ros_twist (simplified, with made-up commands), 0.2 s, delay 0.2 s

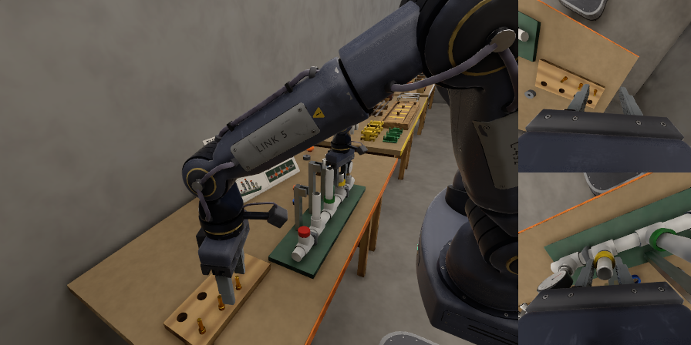R 468 -228 115, -1 0 -100, 27 96 0, 38. L 440 421 241, 0 0 -100, -36 93 0, 55. Base. Camera 182 667 628, 53 -72 -45, -83 -55 -9

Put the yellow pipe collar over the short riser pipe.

right_twist: {linear: {x: 0.002, y: -0.003, z: -0.028}, angular: {x: 0.00, y: 0.00, z: 0.00}}
right_gripper: {position: 0.027}
left_twist: {linear: {x: 0.000, y: 0.000, z: 0.000}, angular: {x: 0.00, y: 0.00, z: 0.00}}
left_gripper: {position: 0.055}
cmd_vel: {linear: {x: 0.000, y: 0.000}, angular: {z: 0.00}}
